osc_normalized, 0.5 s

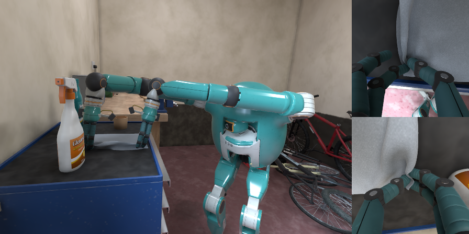R 683 -416 20, 17 -2 -99, 68 73 11, 0, tips 0 -8 146, 12 5 147, -12 5 147. L 539 -286 19, 29 -10 -95, -72 -68 -15, 9, tips 0 4 145, 12 -38 147, -12 -8 146. Camera 1120 220 289, -84 -50 -20, -52 85 5

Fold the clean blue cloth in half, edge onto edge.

[0.000, 0.000, 0.000, 0.000, 0.000, 0.000, 1.00, 0.000, 0.000, 0.000, 0.000, 0.000, 0.000, 0.000, 0.000, 0.000, 0.000, 0.000, 0.000, 0.000, 0.000, 0.000, 0.84, 0.000, 0.044, 0.019, 0.000, 0.012, 0.000, 0.000, 0.011, -0.006]
